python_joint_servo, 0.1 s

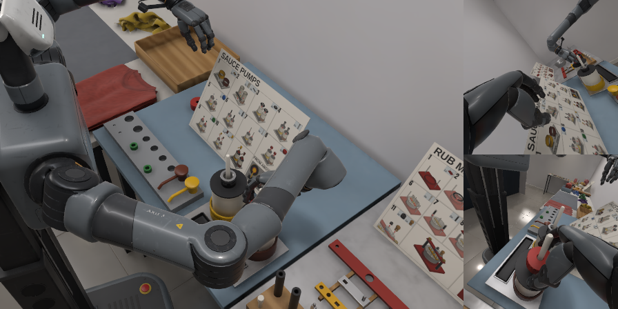R joints 69 61 -69 88 130 -90 -65, 491 -186 1045, -35 -13 -93, -35 94 0, 70, tips 16 4 124, 27 90 125, 6 90 124, -13 40 66. L joints -10 90 24 112 136 -59 -48, 496 315 1203, 18 -32 -93, -46 81 -37, 34, tips 16 -21 124, 26 -72 125, 6 -72 125, -13 -40 66. Torso joints 756. Base. Camera 195 -784 1967, 23 63 -74, 94 -35 0
right.servo_j([1.202, 1.066, -1.203, 1.532, 2.264, -1.569, -1.136])
right.gripper.move(0.070)
right.move_thumb(0.016, 0.004, 0.124)
right.move_index(0.027, 0.090, 0.125)
right.move_middle(0.006, 0.090, 0.124)
right.move_ring(-0.013, 0.040, 0.066)
left.servo_j([-0.177, 1.568, 0.411, 1.958, 2.372, -1.025, -0.837])
left.gripper.move(0.034)
left.move_thumb(0.016, -0.021, 0.124)
left.move_index(0.026, -0.072, 0.125)
left.move_middle(0.006, -0.072, 0.125)
left.move_ring(-0.013, -0.040, 0.066)
torso.move(0.756)
base.move(0.000, 0.000, 0.000)

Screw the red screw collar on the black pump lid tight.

right.servo_j([1.206, 1.050, -1.203, 1.522, 2.256, -1.592, -1.157])
right.move_index(0.028, 0.090, 0.125)
right.move_middle(0.006, 0.090, 0.125)
right.move_ring(-0.013, 0.041, 0.065)
left.servo_j([-0.176, 1.567, 0.409, 1.958, 2.372, -1.025, -0.837])
left.move_thumb(0.017, -0.021, 0.124)
